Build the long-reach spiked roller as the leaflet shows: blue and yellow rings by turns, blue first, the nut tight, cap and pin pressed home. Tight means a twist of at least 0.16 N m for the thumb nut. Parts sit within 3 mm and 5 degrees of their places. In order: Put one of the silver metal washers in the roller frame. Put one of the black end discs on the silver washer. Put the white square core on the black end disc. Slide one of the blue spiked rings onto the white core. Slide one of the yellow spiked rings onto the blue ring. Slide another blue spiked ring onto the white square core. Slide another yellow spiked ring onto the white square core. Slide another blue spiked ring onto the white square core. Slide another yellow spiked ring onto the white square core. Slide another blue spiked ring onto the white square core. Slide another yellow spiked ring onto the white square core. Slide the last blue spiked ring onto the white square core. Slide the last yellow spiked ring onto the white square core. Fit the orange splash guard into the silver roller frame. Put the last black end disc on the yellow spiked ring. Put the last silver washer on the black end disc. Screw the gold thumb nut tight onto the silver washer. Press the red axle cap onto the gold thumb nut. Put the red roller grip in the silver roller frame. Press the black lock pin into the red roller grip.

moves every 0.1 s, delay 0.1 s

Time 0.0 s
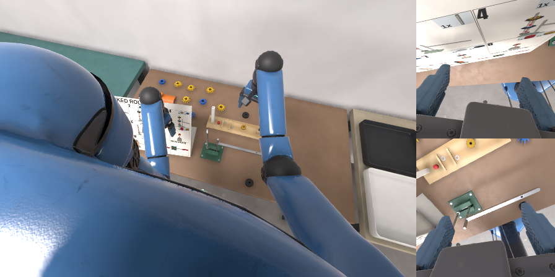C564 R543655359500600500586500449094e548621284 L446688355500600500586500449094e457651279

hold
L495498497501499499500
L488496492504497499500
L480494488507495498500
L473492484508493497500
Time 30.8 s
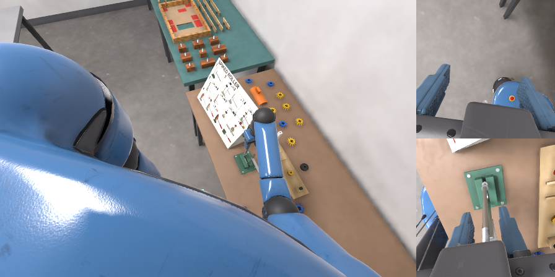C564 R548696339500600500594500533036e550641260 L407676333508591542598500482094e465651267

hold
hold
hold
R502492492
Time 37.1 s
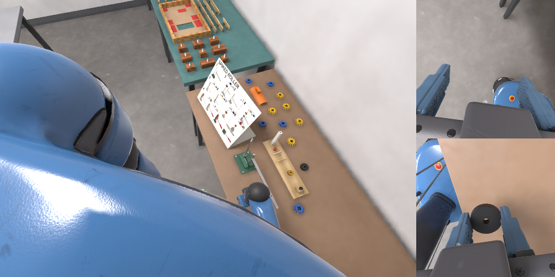C564 R541715281500600500594500533040e554651202 L407676333508591542598500482094e465651267

R497468530
R497468530
R497468530
R497469529
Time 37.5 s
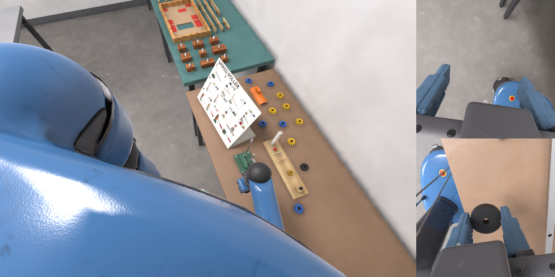C564 R540701294500600500594500533040e551652216 L407676333508591542598500482094e465651267

R497469529
R497469529
R500472530
R503475532
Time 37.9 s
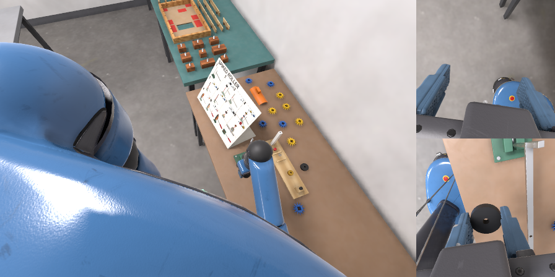C564 R539688307500600500594500533040e549650231 L407676333508591542598500482094e465651267

R507479535
R511484538
R513488539
R514490539
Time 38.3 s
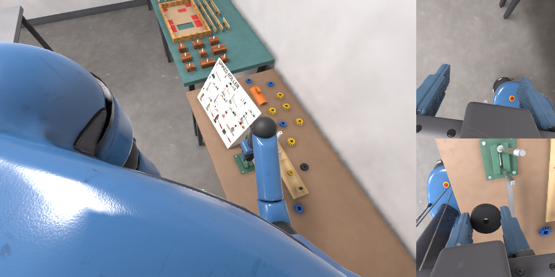C564 R543680324500600499594500533040e549646248 L407676333508591542598500482094e465651267

R512494536
R510498532
R508501525
R505502518
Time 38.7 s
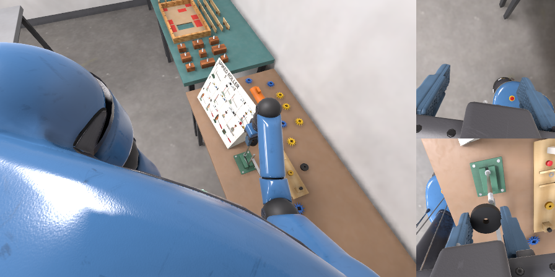C564 R548679338500600499594500533040e550640261 L407676333508591542598500482094e465651267

R502501509
hold
R500500500
hold
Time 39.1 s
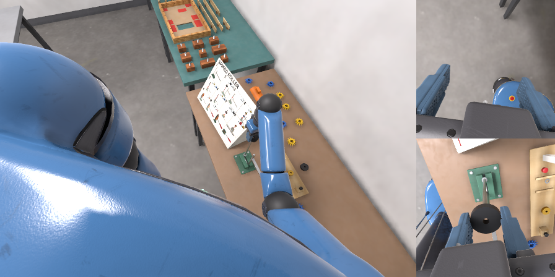C564 R548679341500600500594500533040e550639263 L407676333508591542598500482094e465651267

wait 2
R499500499
R499501499
R499501499
R499501499
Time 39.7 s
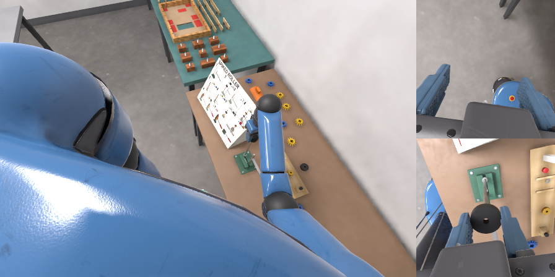C564 R548680340500600500594500533040e550639262 L407676333508591542598500482094e465651267

R500502499
R500502500
R500502500
R500502500
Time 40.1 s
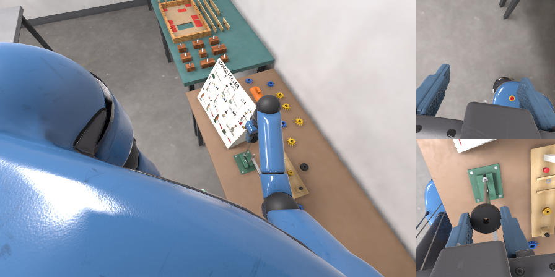C564 R548681340500600500594500533040e550639262 L407676333508591542598500482094e465651267

R500502499
R500502499
R500502499
R500500500
hold
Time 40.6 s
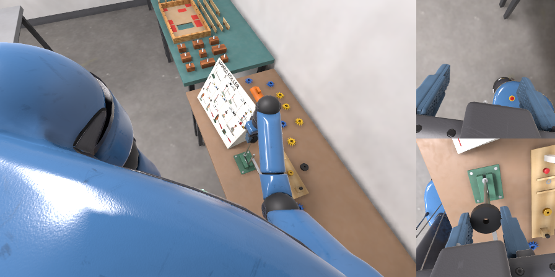C564 R548681340501600500594499533040e550639262 L407676333508591542598500482094e465651267

hold
hold
R500499499
hold
hold
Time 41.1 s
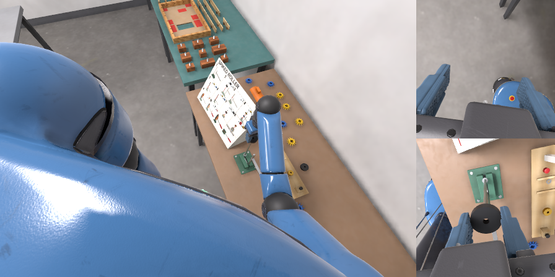C564 R548681340500600500594500533040e550639262 L407676333508591542598500482094e465651267

hold
R501500499
R501501499
R500503500
R500504500
R500505499
R500504499
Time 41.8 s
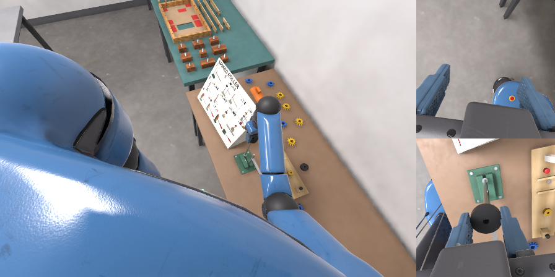C564 R548682340500600500594500533040e550639262 L407676333508591542598500482094e465651267

R500503499
R500503499
R500503499
R500504499
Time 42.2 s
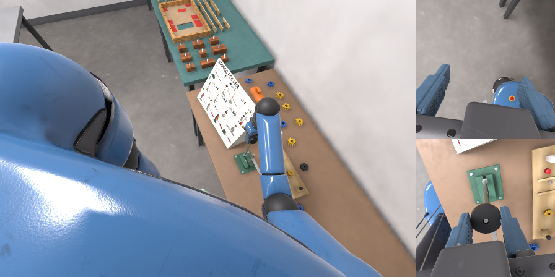C564 R548684340500600500594500533040e550639261 L407676333508591542598500482094e465651267

R500505499
R500505499
R500505499
R500505499
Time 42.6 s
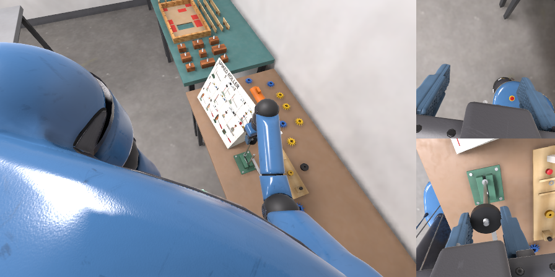C564 R548686340500600500594500533040e550640261 L407676333508591542598500482094e465651267

R500506499
R500506499
R500505499
R500500499
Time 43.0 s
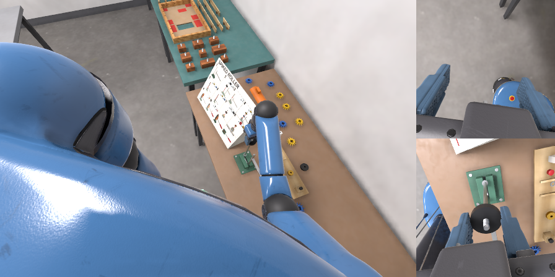C564 R548688340501600500594499533040e550640261 L407676333508591542598500482094e465651267

hold
hold
hold
hold
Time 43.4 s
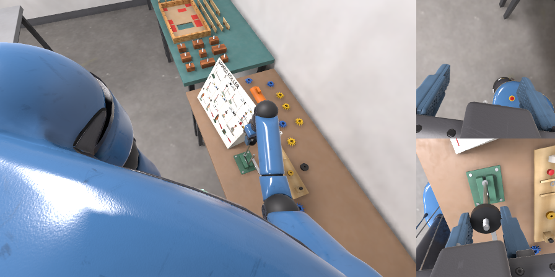C564 R548688340500600500594500533040e550640261 L407676333508591542598500482094e465651267

hold
R500501499
R500503500
R500506500
R500508500
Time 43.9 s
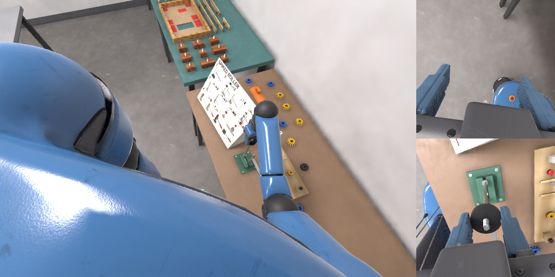C564 R548688341501600500594499533040e550640262 L407676333508591542598500482094e465651267

R500500500
hold
hold
R500499500
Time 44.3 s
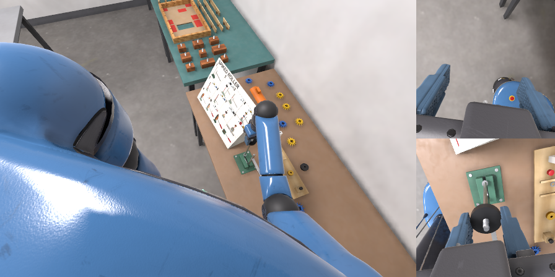C564 R548688340500600500594500533040e550640261 L407676332508591542598500482094e464651266

hold
hold
hold
R500500500
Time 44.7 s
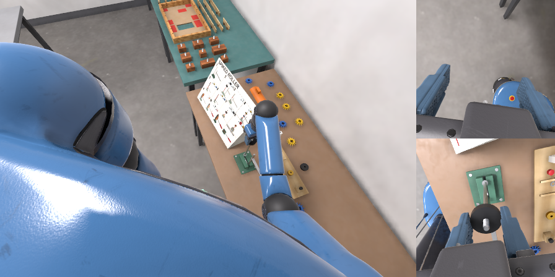C564 R548688341500600500594500533040e550639262 L407676333508591542598500482094e465651267

hold
R500501499
hold
hold
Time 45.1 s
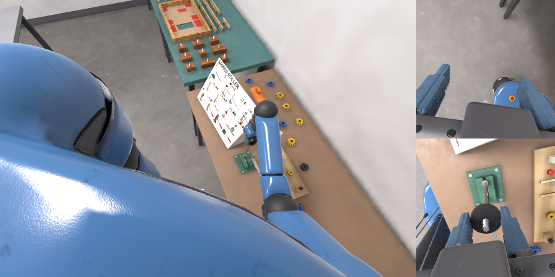C564 R548688340500600500594500533040e550640261 L407676333508591542598500482094e465651267

hold
hold
R500501499
hold
R500502500
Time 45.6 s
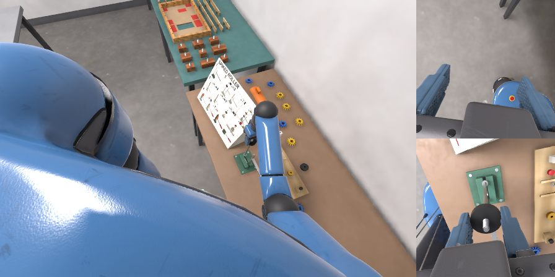C564 R548688340500600500594500533040e550640261 L407676333508591542598500482094e465651267

R500502500
R500502500
R500502500
R500502500
